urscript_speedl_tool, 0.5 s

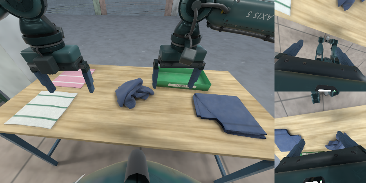R 118 225 287, 0 100 0, -100 0 0, 110. L -200 214 253, 0 100 0, 100 0 0, 110. Base. Head 0 42. Camera 1348, 0 67 74, 100 0 0

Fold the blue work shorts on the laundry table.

speedl(in_tool([0.000, 0.000, 0.000, 0.00, 0.00, 0.00]), a=5) # right
rq_move(0) # right
speedl(in_tool([0.000, 0.000, 0.000, 0.00, 0.00, 0.00]), a=5) # left
rq_move(0) # left
set_base([0.118, 0.118, -0.136])
set_head([0.00, 0.00])
